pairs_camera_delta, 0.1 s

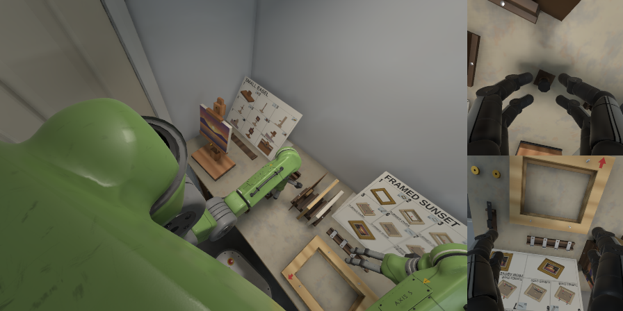R 426 357 533, 0 57 82, -75 -55 38, 126, tips 18 -74 147, 18 74 147, -18 74 147, -18 -74 147. L 187 159 825, 0 57 82, -49 72 -50, 34, tips 19 25 147, 18 -25 147, -18 -25 147, -18 25 147. Base. Head 42 55. Camera 852, 0 -57 -82

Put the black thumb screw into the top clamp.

R: position x=+0 y=+0 z=+0 | L: position x=+0 y=+8 z=+14 grip=+1 thumb thumb_x=+0 thumb_y=+0 thumb_z=+1 index index_x=+0 index_y=+0 index_z=+0 middle middle_x=+0 middle_y=+0 middle_z=+0 ring ring_x=+0 ring_y=+1 ring_z=+0 | base forward=+0 left=+0 turn_left=+0.0
